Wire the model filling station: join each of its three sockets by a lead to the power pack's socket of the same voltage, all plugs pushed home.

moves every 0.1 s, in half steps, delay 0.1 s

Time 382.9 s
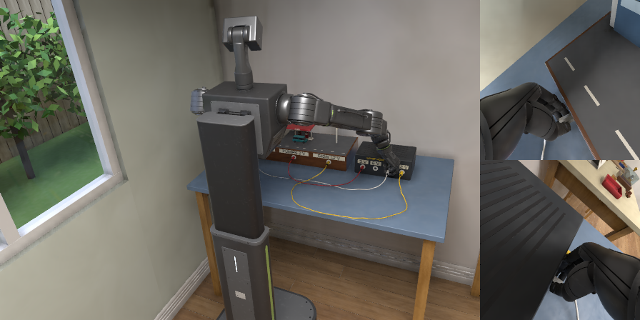C527 R648740651481597518584525451008t511528604i519548605m504549604r492536547l482535542e607652596 L498740730540591487585458468008t512472604i519452606m505451605r492464547l482465542e448652690

L489500480
L478502462
L470502442t503485495i499511496m500507497
L463500431
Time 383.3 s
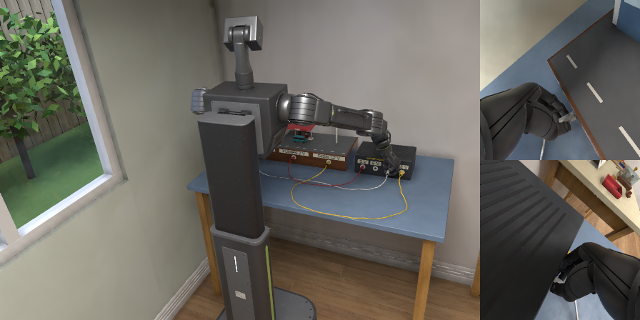C527 R648740651481597518584525451008t510528604i519548605m504549604r492536547l482535542e607652596 L498740728540591487585458468008t512472604i519452606m504451605r492464547l482465542e445651690

L462498427t503483494i498512495m500508496e446488498
L467498436t503480492i496513494m500509495
L472498449t503478491i496514494m500510495
L483500467
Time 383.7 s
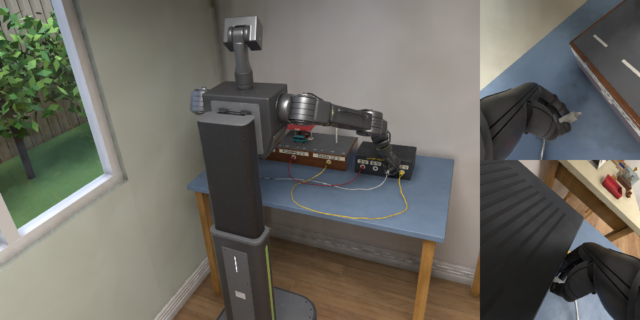C527 R648740651481597518584525451008t511528604i519548605m504549604r492536547l482535542e607652596 L492740718540591488585459468008t512472604i520452606m504451605r492464547l482465542e437650690

Rt505521492 L489500482
Lt503485495i498511496m501506498
hold
Lm500507497
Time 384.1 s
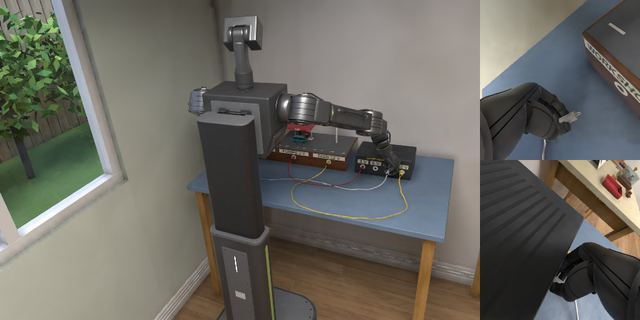C527 R648740651481597518584525451008t511528604i519548605m504549604r492536547l482535542e607652596 L490740714540591488585458468008t512472604i520452606m505451605r492464547l482465542e434650690

Lt502484495
L501498502500498500500
L508496516498496501500
L518494537496494501500
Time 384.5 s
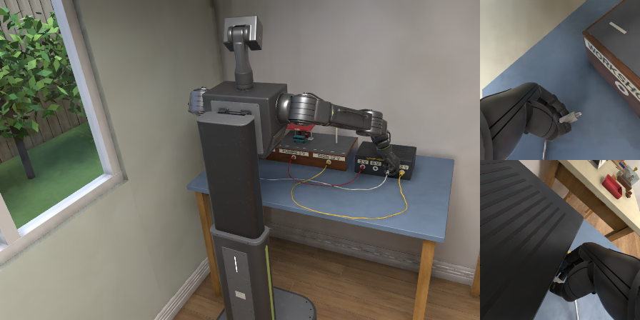C527 R648740651481597518584525451008t511528604i519548605m504549604r492536547l482535542e607652596 L490740714540591487585458468008t512473605i520452606m505451605r492464547l482465542e434650690

L526494553495492503500
L530494560493492504500
L529496554t502481493i498512495
L524496545t503479492i498513495m500509496
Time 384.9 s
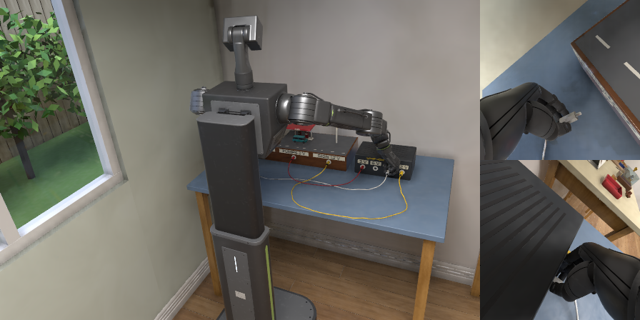C527 R648740651481597518584525451008t511528604i519548605m504549604r492536547l482535542e607652596 L493740720539591486587459472008t512473605i520452606m505451605r492464547l482465542e440650690

L517498535500498500500t503477491i497514494m500510495
L511498526
L507498519
L506498515t503484494i498510496m499506497
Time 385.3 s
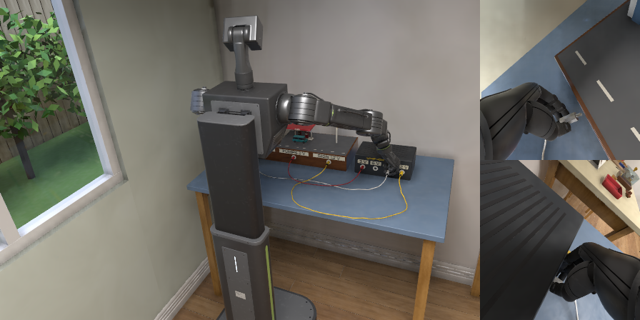C527 R648740651481597518584525451008t511528604i519548605m504549604r492536547l482535542e607652596 L497739727538591486588459475008t512473605i519453606m506451605r492464547l482465542e447652690

L505500511
L505500511
hold
hold
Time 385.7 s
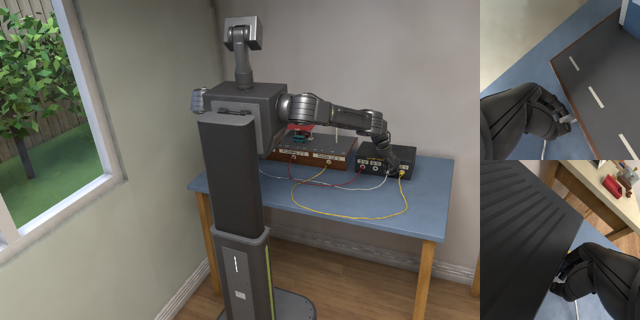C527 R648740651481597518584525451008t511528604i519548605m504549604r492536547l482535542e607652596 L498739729539591486588459475008t512473604i519453606m506451605r492464547l482465542e448652690

hold
Lt503481493i498511495m499507497
Lt503479492i498512495m499508496
Lt504477491i498513494m499509496
Rt505523491i499487494m501490496 Lt504476490i497514494m500510495
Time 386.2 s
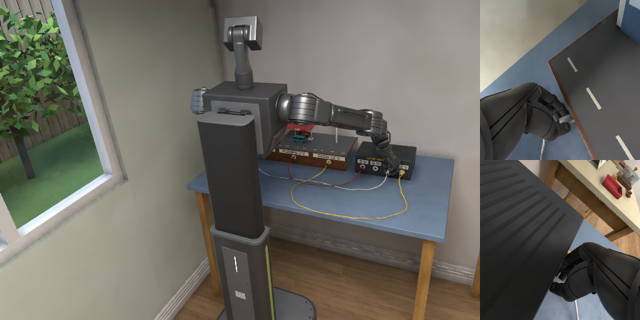C527 R648740651481597518584525451008t511528604i519548605m504549604r492536547l482535542e607652596 L498739729538591486588459474008t512472604i520453606m505451605r492464547l482465542e449652690

R499498504t505524490i499486494m501490495 L503498503t505475489i497515493m500511495
R498498509i498486494 L508496506
R497496513 L511496510
R498496517 L511496511
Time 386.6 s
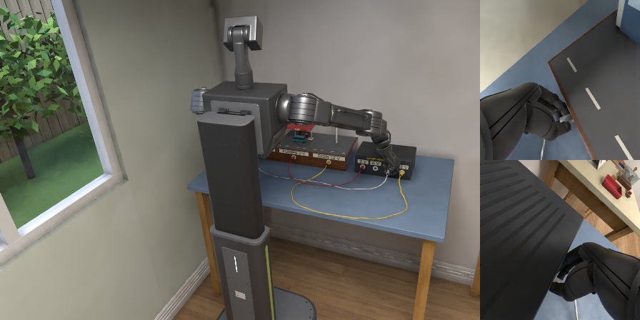C527 R648740651481597518584525451008t512528604i521547605m506549604r492536547l482535542e606652596 L498739729538591486588459475007t513472604i523453605m507451605r492464547l482465542e449652690

R501498518 L512496513i493516492
R503498520 L512496515
R503500520 L513496517
R503500520 L515496517t504475489i492511495m498512494
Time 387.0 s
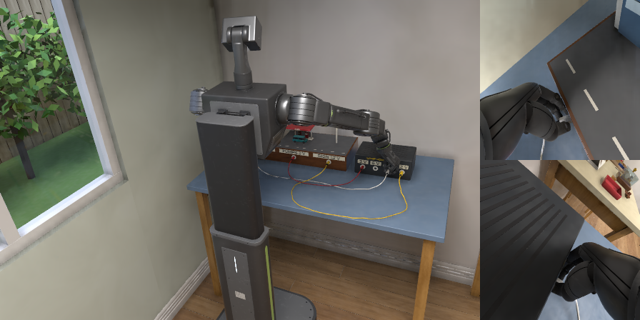C527 R648739652482597518584525451008t512528604i520548605m506549604r492536547l482535542e605653599 L498739730538591485588460475006t512472604i525455605m506451605r492464547l482465542e451653690

L515498517
R502502514 L514498515
Rt507524490i497485493 Li497514494
hold
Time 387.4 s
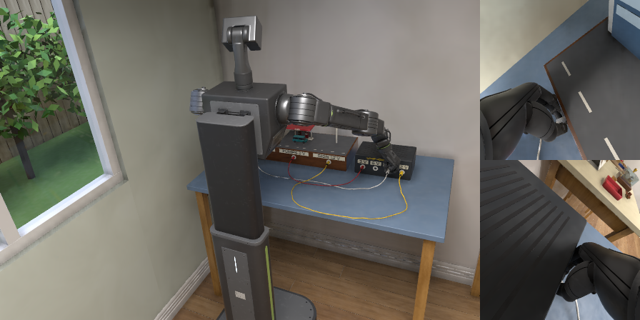C527 R649739653482597518584525451008t511528604i520548605m506549604r492536547l482535542e604653601 L499739731538591486588460475007t507471603i520453605m505449606r492464547l482465542e453653689

R498500507 L505500503
R497500503 L504500499
R496500501 L501500498
hold
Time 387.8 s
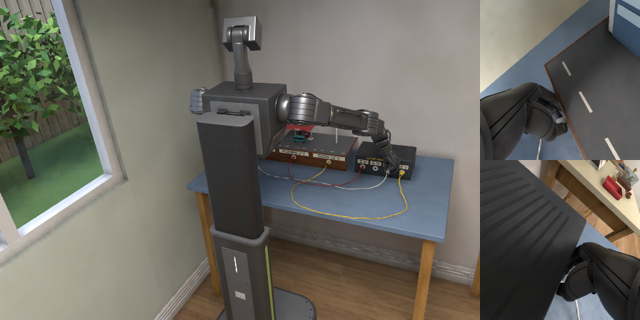C527 R649739653482597518584525451008t511528604i520548605m506549604r492536547l482535542e604653600 L499739731538591486588459475007t507471603i523453605m505449606r492464547l482465542e453653689

L502498499t510476490m499514493
hold
Rt508525489
hold
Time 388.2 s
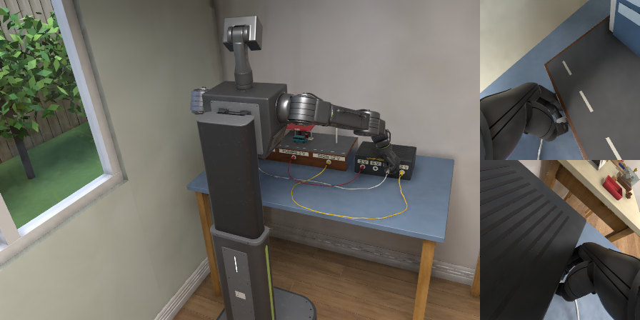C527 R649740652481597518584525451008t512528604i521548605m507549604r492536547l482535542e605653599 L499739731538591486588459475007t508471604i523453605m505449606r492464547l482465542e452653690

hold
R496500499 L499500498
R496500493e507492494 L495500495
R496502491 L494500493e495494503
hold
R496500493 Lt510475489
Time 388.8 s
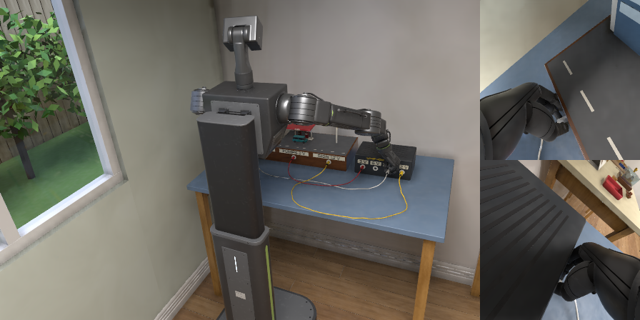C527 R649740652481597518584525452008t513528604i521548605m507548604r492536547l482535542e606652597 L499739731539591486588459475007t509471604i523454605m505450605r492464547l482465542e450652690

hold
hold
hold
R499500498 L498500501
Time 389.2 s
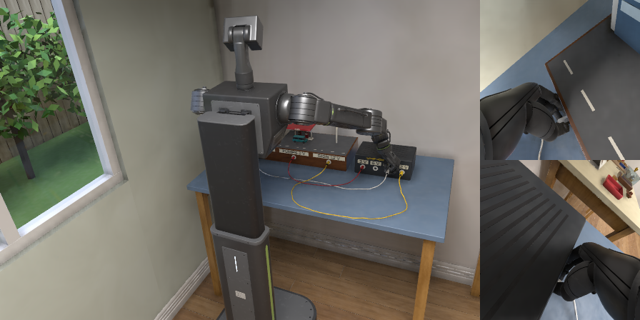C527 R649740652481596519584526452008t514528604i521548605m507548604r492536547l482535542e607651597 L499739731539591486587459474007t510472604i523454605m505450605r492464547l482465542e450652690

R502500501 L499500504
hold
hold
hold
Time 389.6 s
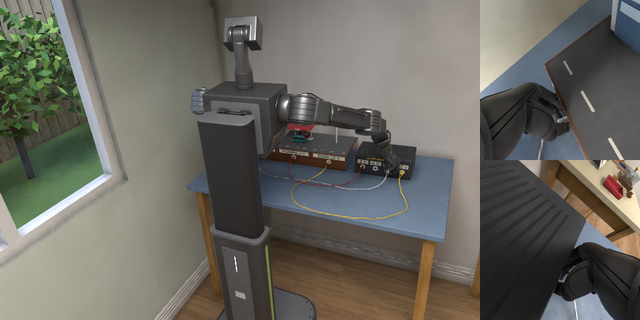C527 R649740652481596519584526452008t513527604i521547605m507548604r492536547l482535542e606652598 L499739731539591486587459474007t509472604i523454605m505450605r492464547l482465542e451652690

hold
hold
R502500506 L503498503
R503498512 L504498507
R504498514 L506498509
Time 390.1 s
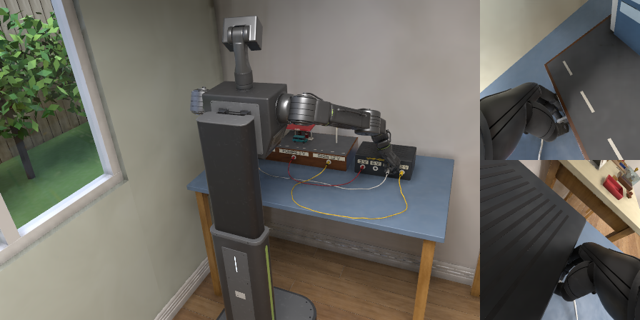C527 R649740652481596518584525452008t513527604i521547605m507548604r492536547l482535542e605652599 L499739731539591486588459474007t508472604i523454605m505450605r492464547l482465542e452652690

R504498514 L507498511
R504498514t509525489m498491496
hold
R502500508 L505500505
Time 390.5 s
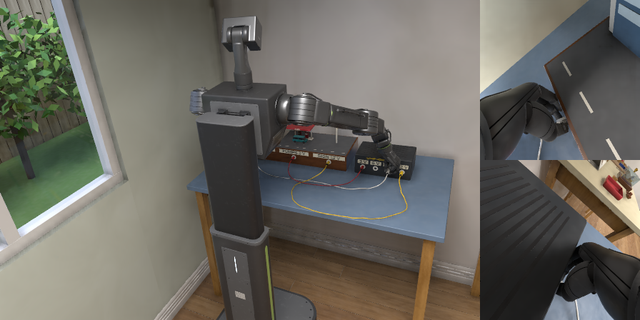C527 R649740653481597518584525451008t511528604i521547605m506548604r492536547l482535542e604653601 L499739731538591486588459475007t508471604i523454605m505450605r492464547l482465542e453652690

R501500502 L502500501t512474489i494514494
R500500500 L502500499
Rt510526488i496485493
hold
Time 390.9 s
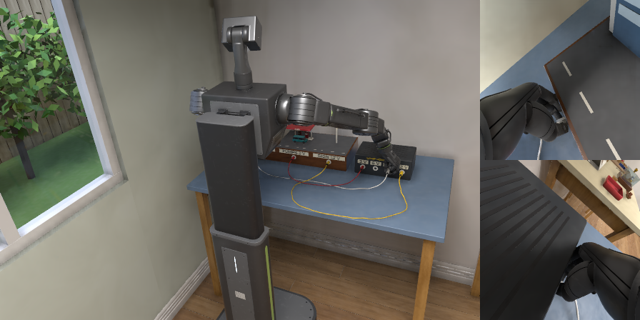C527 R649740653481597518584525451008t512528604i520547605m505548604r492536547l482535542e605653600 L499739731538591486588459474007t508471604i521454605m505450605r492464547l482465542e452652690

hold
hold
R499500498 L499500498
R497500495 L497500495
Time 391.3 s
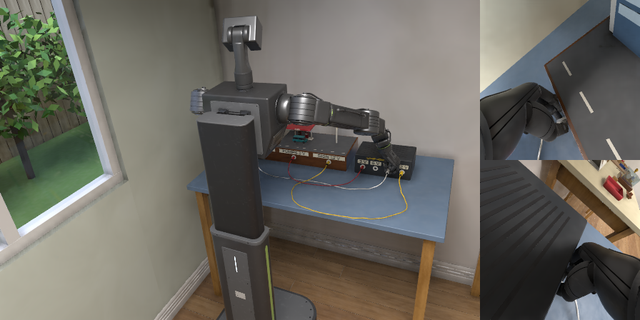C527 R649740653481597518584525452008t512527604i515547605m505548604r492536547l482535542e605652600 L499739731538591486588459474007t508472604i521454605m505450605r492464547l482465542e452652690

hold
hold
R497498495
hold
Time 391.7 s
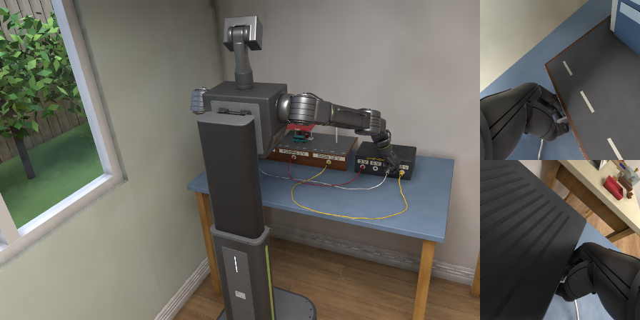C527 R649740652481596518584525452008t513527604i515547605m505548604r492536547l482535542e606652598 L499739731539591486588459474007t509472604i521454605m505450605r492464547l482465542e451652690

hold
Rt507526489i502486494m499492497
Rt505520492i502488495m500494497 Lt509480492i496511495m500510495
Rt502507498i499496499m500498499 Lt503493499i499504499m500503499
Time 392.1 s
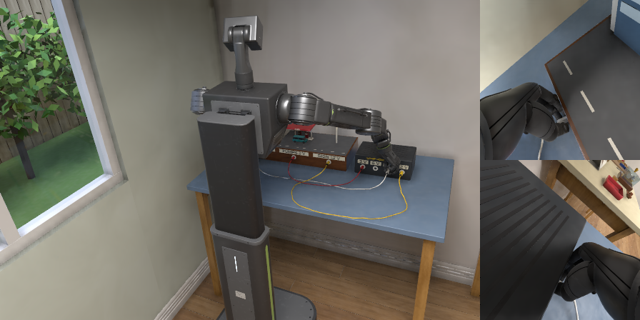C527 R649740652481596518584525452008t513527604i517547605m505548604r492536547l482535542e606652598 L499739731539591486587459474007t509472604i521454605m505450605r492464547l482465542e450652690

Rt499500500i495501500m500500499 L499500496t500501500i500499500m500499500
Rt499499500i496501500m500501500 Lt500501500
Rt500499500i499502500m500502500 Lt500501500i500498500m499498500
Rt501498500i499502500m500503500 Lt500501500i500498500m499498500
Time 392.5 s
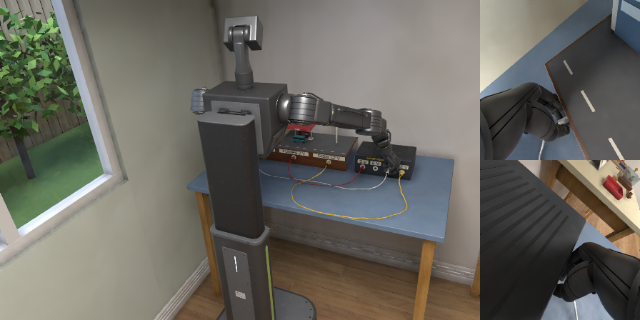C527 R649740652481597518584525452011t513525605i515549605m505549604r492536547l482535542e606652598 L499740731539591486588459474011t508474604i522452606m505449606r492464547l482465542e450652690

Rt501495500i500506500m500506500r500499501l500499501 Lt501505500i500493500m500495500r500501501l500501501
Rt500493500i501509500m500508501l501497502 Lt503508500i499489500m500492500l501502502
Rt499496500i503508500m500507501r500500504l500499503 Lt503506500m501494500r500502505l500501503
R498498499r500499503l500500504 L498498499t502502500r500501504l500501503
